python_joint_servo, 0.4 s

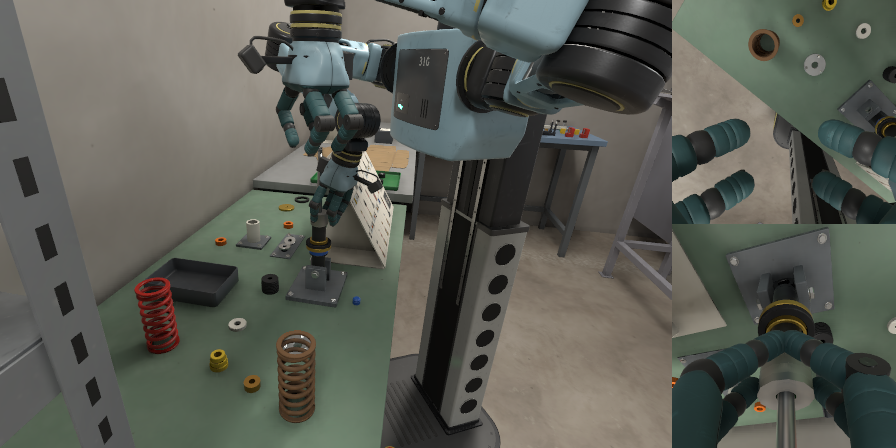R joints 100 3 -113 119 -98 80 -112, 301 -2 191, 20 -19 -96, 67 74 -1, 0, tips 19 -4 130, 19 5 130, -19 26 131, -19 -24 131. L joints 104 66 -83 117 -75 105 -25, 400 260 396, 0 0 -100, 20 -98 0, 37, tips 19 26 111, 19 -26 111, -19 -26 111, -19 26 111. Torso joints 745. Base. Camera 522 731 511, -29 -87 -40, -95 30 3
right.servo_j([1.745, 0.061, -1.973, 2.082, -1.715, 1.402, -1.950])
right.gripper.move(0.000)
right.move_thumb(0.019, -0.004, 0.130)
right.move_index(0.019, 0.005, 0.130)
right.move_middle(-0.019, 0.026, 0.131)
right.move_ring(-0.019, -0.024, 0.131)
left.servo_j([1.818, 1.157, -1.443, 2.045, -1.315, 1.835, -0.437])
left.gripper.move(0.037)
left.move_thumb(0.019, 0.026, 0.111)
left.move_index(0.019, -0.026, 0.111)
left.move_middle(-0.019, -0.026, 0.111)
left.move_ring(-0.019, 0.026, 0.111)
torso.move(0.745)
base.move(0.000, 0.000, 0.000)

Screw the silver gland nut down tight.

right.servo_j([1.659, 0.050, -1.913, 1.818, -1.495, 1.490, -1.301])
right.move_thumb(0.019, 0.016, 0.117)
right.move_index(0.019, -0.025, 0.108)
right.move_middle(-0.019, -0.010, 0.115)
right.move_ring(-0.019, 0.012, 0.113)
left.servo_j([1.818, 1.155, -1.443, 2.045, -1.315, 1.834, -0.435])
left.move_index(0.019, -0.027, 0.111)
left.move_middle(-0.019, -0.027, 0.110)
